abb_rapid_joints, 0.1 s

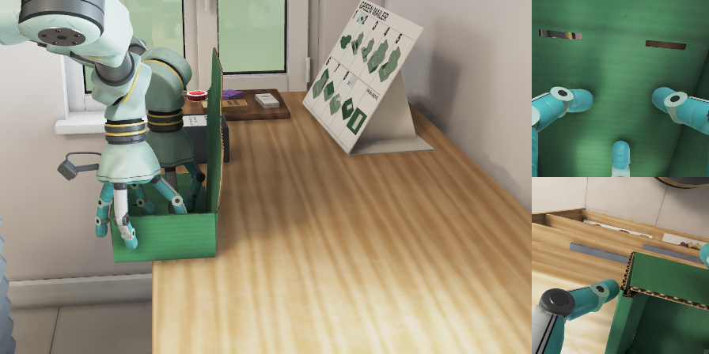R joints 101 21 -126 109 109 -76 36, 447 -131 822, 2 -15 -99, 32 94 -13, 101, tips 0 -10 147, 70 43 147, -67 50 144. L joints 70 15 -84 87 -144 109 71, 505 33 796, 1 0 -100, 82 57 1, 60, tips 0 40 146, 32 -18 145, -32 -18 145. Torso joints 338. Base. Camera 494 -1341 1355, 12 93 -34, 99 -13 0
T_ROB_R: MoveAbsJ [100.9,20.9,-126.1,108.9,108.7,-76.5,36.2], vmax, fine, tool0;
T_ROB_R: g_MoveTo 101.2;
T_ROB_R: Set_thumb [0.0,-10.1,146.8];
T_ROB_R: Set_index [70.2,43.0,146.6];
T_ROB_R: Set_middle [-66.7,49.9,144.0];
T_ROB_L: MoveAbsJ [70.5,15.5,-83.8,87.1,-144.5,108.8,70.5], vmax, fine, tool0;
T_ROB_L: g_MoveTo 59.7;
T_ROB_L: Set_thumb [0.0,40.2,145.7];
T_ROB_L: Set_index [31.5,-17.7,144.5];
T_ROB_L: Set_middle [-32.4,-18.2,144.8];
Set_torso [338.0];
Set_base [0.0,0.0,0.0];

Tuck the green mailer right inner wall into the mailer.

T_ROB_R: MoveAbsJ [101.1,21.1,-126.4,108.9,108.9,-76.6,37.2], vmax, fine, tool0;
T_ROB_R: g_MoveTo 97.2;
T_ROB_R: Set_thumb [0.0,-9.2,145.9];
T_ROB_R: Set_index [69.5,43.0,147.0];
T_ROB_R: Set_middle [-69.7,34.9,148.0];
T_ROB_L: MoveAbsJ [69.5,15.4,-84.1,86.3,-144.5,108.3,70.4], vmax, fine, tool0;
T_ROB_L: g_MoveTo 70.8;
T_ROB_L: Set_thumb [0.0,43.4,146.5];
T_ROB_L: Set_index [37.3,-22.0,146.4];
T_ROB_L: Set_middle [-37.4,-21.2,146.3];
Set_base [-0.1,0.1,0.0];
